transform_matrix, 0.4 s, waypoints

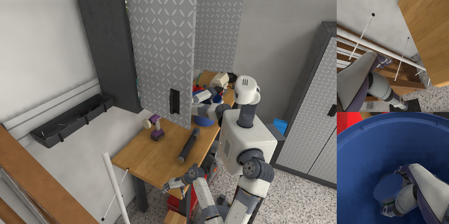R 61 -738 161, 56 -19 -81, -77 -48 -42, 75, tips 15 1 124, 21 92 125, 4 90 125, -13 88 121, -28 89 109. L 427 77 92, 15 20 -97, -92 40 -6, 96, tips 15 12 123, 21 -106 124, 4 -106 125, -13 -107 122, -28 -104 102. Base. Camera 483 714 1117, -5 -82 -57, -100 8 -3
right matrix: 0.310 -0.771 0.557 0.061 -0.854 -0.483 -0.193 -0.738 0.418 -0.415 -0.808 0.161; gripper: 0.075; thumb: 0.015 0.001 0.124; index: 0.021 0.092 0.125; middle: 0.004 0.090 0.125; ring: -0.013 0.088 0.121; little: -0.028 0.089 0.109
left matrix: -0.372 -0.916 0.152 0.427 -0.897 0.397 0.196 0.077 -0.240 -0.064 -0.969 0.092; gripper: 0.096; thumb: 0.015 0.012 0.123; index: 0.021 -0.106 0.124; middle: 0.004 -0.106 0.125; ring: -0.013 -0.107 0.122; little: -0.028 -0.104 0.102
base: 0.000 0.000 0.000

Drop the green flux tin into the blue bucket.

right matrix: 0.310 -0.771 0.556 0.062 -0.854 -0.483 -0.193 -0.736 0.418 -0.416 -0.808 0.167; gripper: 0.082; thumb: 0.015 -0.004 0.124; index: 0.021 0.096 0.125; middle: 0.004 0.094 0.125; ring: -0.013 0.092 0.121; little: -0.028 0.093 0.108
left matrix: -0.369 -0.918 0.149 0.427 -0.899 0.392 0.192 0.077 -0.235 -0.063 -0.970 0.093
